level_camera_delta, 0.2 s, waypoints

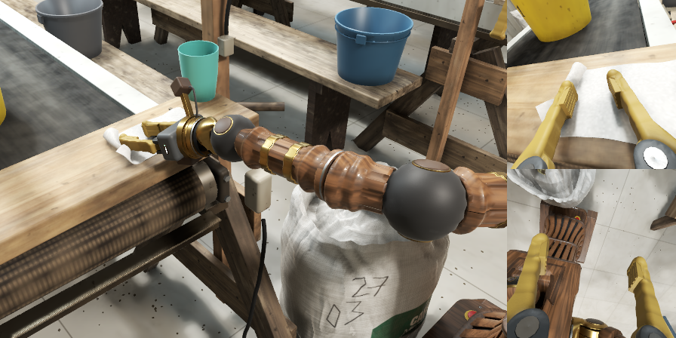R 556 386 1062, 0 100 0, 74 0 68, 100. L -194 476 753, -81 30 50, 53 2 85, 40. Camera 1344, 1 59 81, 100 -1 0

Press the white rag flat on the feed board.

R499500500 L485503476499500499540
